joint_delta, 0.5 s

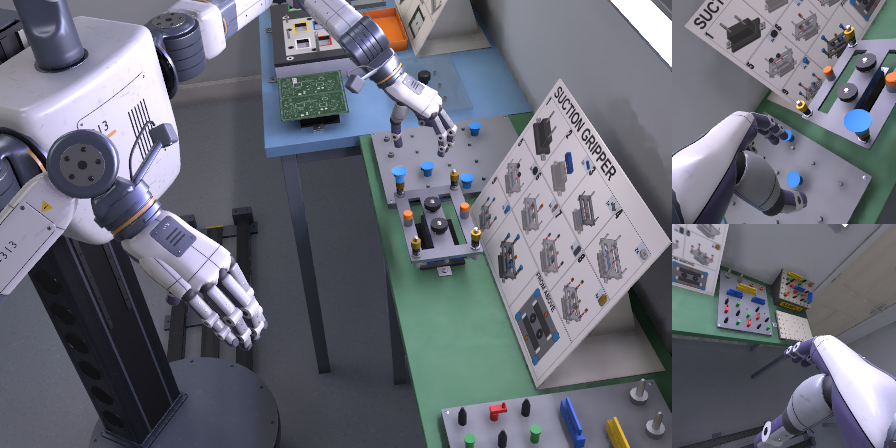R joints 89 63 -55 123 76 -99 54, 478 -262 1129, 0 0 -100, 100 0 0, 96, tips 15 -12 123, 21 106 124, 4 106 125, -13 107 122, -28 104 102. L joints 87 91 -94 126 59 -58 49, 459 392 927, 0 0 -100, -100 -9 0, 72, tips 15 -5 124, 23 -91 125, 6 -93 125, -10 -40 67, -22 -39 59. Torso joints 657. Base. Camera 934 -709 1754, -40 65 -64, 89 45 -10

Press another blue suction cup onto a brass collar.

R500501500500500500500500i500500500m500500500r500500500 L447495463477377508662470t500487500i500516500m500518500r500500499l500500500 B500500500
